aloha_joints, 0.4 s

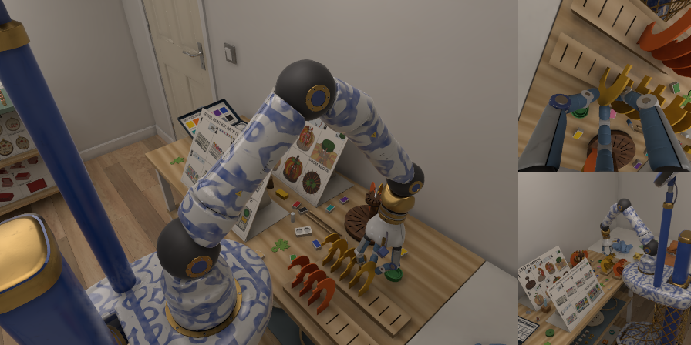R joints 8 40 -11 104 5 49 -111, 455 -128 106, -21 0 -98, -1 100 1, 19, tips 0 -17 147, 15 9 147, -15 9 147. Torso joints 590. Base. Camera -58 -426 821, 44 67 -60, 80 -59 -6
[0.134, 0.690, -0.192, 1.814, 0.089, 0.849, -1.940, 0.13, 0.000, -0.017, 0.147, 0.015, 0.009, 0.147, -0.015, 0.009, 0.147, 0.590, 0.000, 0.000, 0.000]

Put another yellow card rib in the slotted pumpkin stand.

[0.134, 0.689, -0.192, 1.814, 0.089, 0.849, -1.940, 0.06, 0.000, -0.012, 0.147, 0.011, 0.007, 0.147, -0.010, 0.006, 0.147, 0.590, 0.000, 0.000, 0.000]
